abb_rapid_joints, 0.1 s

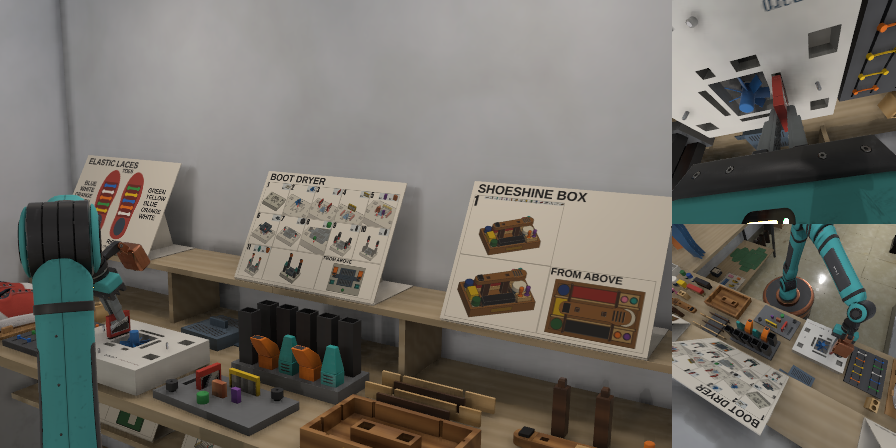R joints -32 11 95 -23 59 60, 745 338 896, 40 -14 -91, 33 95 0, 11. Camera -790 -626 1461, 95 25 -19, 26 -97 0
MoveAbsJ [-31.8,11.1,95.5,-22.6,59.0,60.2], vmax, fine, tool0;
g_MoveTo 10.7;

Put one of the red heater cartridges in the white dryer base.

MoveAbsJ [-31.8,11.2,96.0,-22.7,58.4,60.5], vmax, fine, tool0;
g_MoveTo 0.0;
